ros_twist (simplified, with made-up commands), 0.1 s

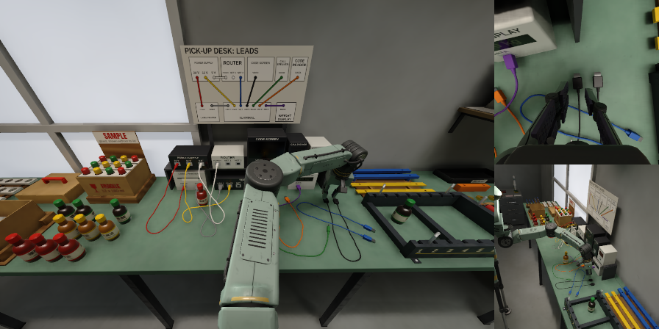R 799 -372 65, 22 -4 -97, -21 -98 0, 29. Base. Head 0 33. Camera 245 0 581, 84 0 -54, 0 -100 0

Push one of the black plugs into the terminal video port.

twist: {linear: {x: 0.009, y: -0.002, z: -0.114}, angular: {x: -0.01, y: 0.00, z: 0.11}}
gripper: {position: 0.029}
cmd_vel: {linear: {x: 0.000, y: 0.000}, angular: {z: 0.00}}
head: {pan: 0.00, tilt: 0.00}
